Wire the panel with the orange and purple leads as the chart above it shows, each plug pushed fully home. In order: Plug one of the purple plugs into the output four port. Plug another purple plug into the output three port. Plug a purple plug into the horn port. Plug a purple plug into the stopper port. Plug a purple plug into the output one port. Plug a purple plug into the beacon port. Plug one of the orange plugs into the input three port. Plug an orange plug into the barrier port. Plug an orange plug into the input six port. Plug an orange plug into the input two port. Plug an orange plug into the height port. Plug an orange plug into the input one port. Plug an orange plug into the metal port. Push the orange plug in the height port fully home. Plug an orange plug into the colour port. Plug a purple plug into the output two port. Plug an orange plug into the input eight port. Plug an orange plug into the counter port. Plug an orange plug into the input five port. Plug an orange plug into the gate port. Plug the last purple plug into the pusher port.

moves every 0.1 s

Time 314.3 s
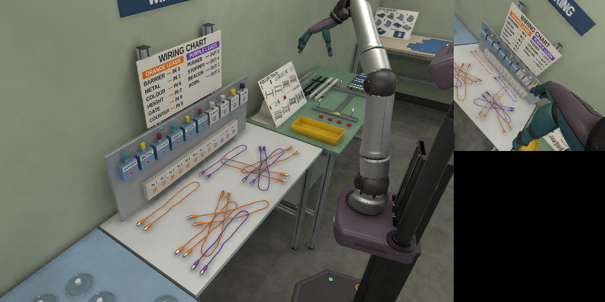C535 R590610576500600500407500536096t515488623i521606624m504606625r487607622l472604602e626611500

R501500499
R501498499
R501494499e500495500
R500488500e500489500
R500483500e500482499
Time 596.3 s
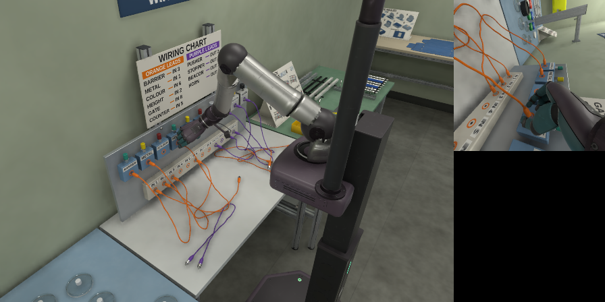C535 R454705553445575538443500418011t515528624i515565625m507543574r490541566l478540559e508593507

hold
hold
Rt500505500i500496500
hold
Ri500495500
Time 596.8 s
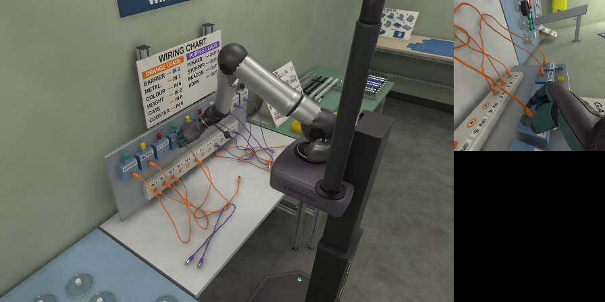C535 R454705553445575538443500418006t515532624i515562625m507543574r490541566l478540559e508593508

Rt500504500i501495500
Rt500504500i501495500
Rt500500499i500498500
Rt501509497i502490496m500500499r500500499l501500499
Rt502518493i503481492m500500497r500500497l501500497
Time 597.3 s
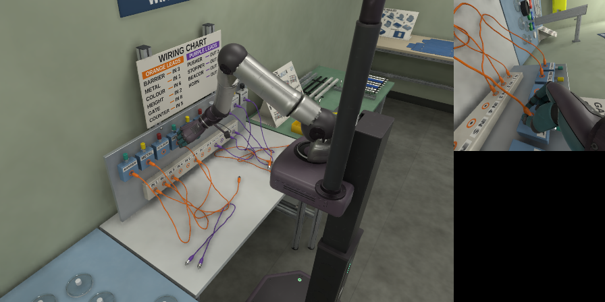C535 R454705553445575538443500418003t515534624i516559625m507543573r490541565l479539559e508593508

Rt503525490i505475488
Ri504477490m500500497r500500497
Rm500500497r500500497l500500498
Rm500500497l500500498
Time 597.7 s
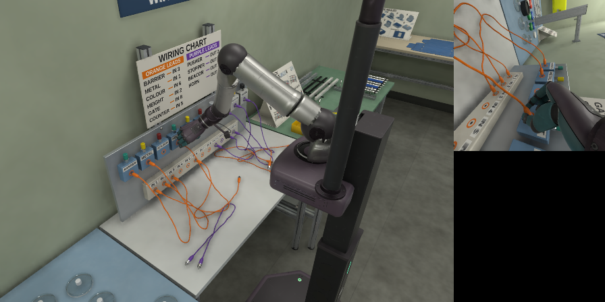C535 R454705553445575538443500418001t515535624i516559625m507544569r490540561l479540556e508593508

Rm500500497r500500497l500501498
hold
Rt502523491i504476489m500500497r500501497l500501498
hold
Rm500500497r500501498l500501498
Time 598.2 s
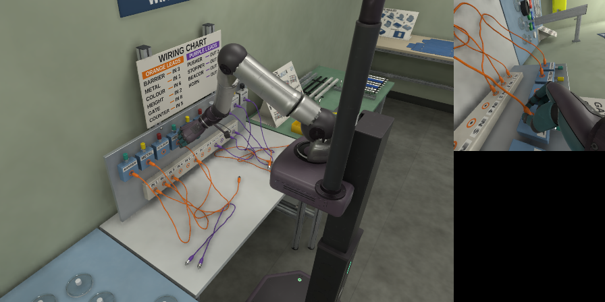C535 R454705553445575538443500418001t515535624i517559625m507544565r490541558l478541553e508593508

R501498500499501498500
R501497500497502496500t503522491m500501498r500501498l500501498
R500495500496502495500
R500495501496502495500
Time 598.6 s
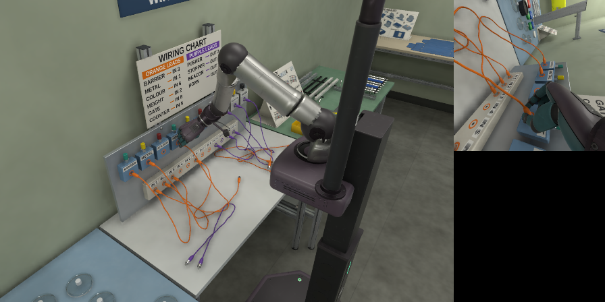C535 R454704553449578537441500419002t516535624i517559625m507545563r490542556l478542551e508592507

R499495502
R499496503
R499497504
R498499505
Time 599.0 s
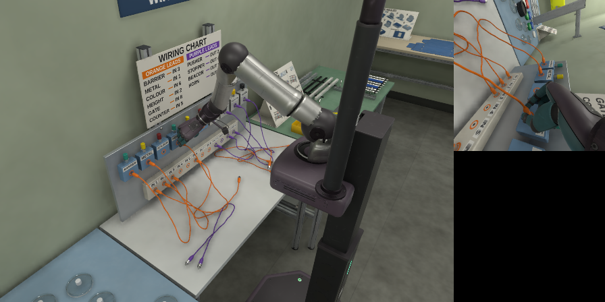C535 R453703553451580536441500420002t516535624i517559625m507545563r490542556l478542551e508591507

R497500505
R495500504
R495498505
hold
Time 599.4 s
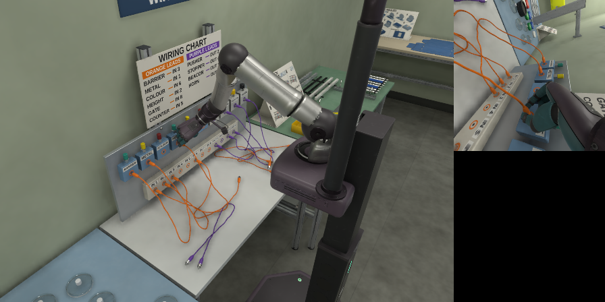C535 R453704553452580535441500419002t518535624i517558625m507545563r490542556l478542551e508592507

R496498505
R496499505
hold
R496499504
R498499502
R501499501
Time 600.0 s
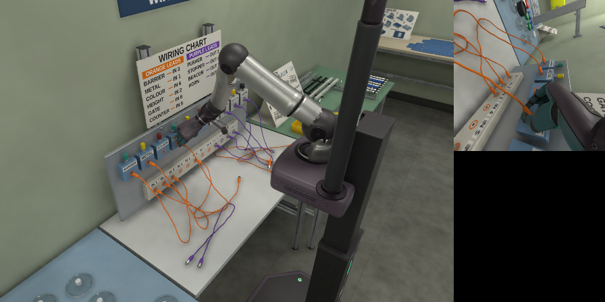C535 R453704553452580535441500420002t518535624i518558625m507545563r490542556l478542551e508592507

R501499501
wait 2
Rt500517494i502482493r499501500
Rt500506498i500494498r500501500
R499498502t500499500i500501500r500499500
Rt500497500i500503500r500499500
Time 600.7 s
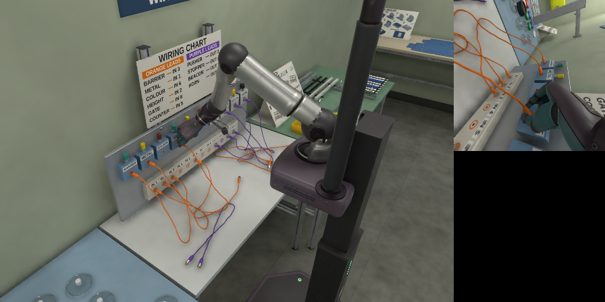C535 R453703553451580536441500420003t518534624i517560625m507545563r490543556l478542551e508592507

Rt500497500i500503500
hold
Rm500500501r500500501l500500501
R503499499t499499500i499501500m500499505r500499502l500498504
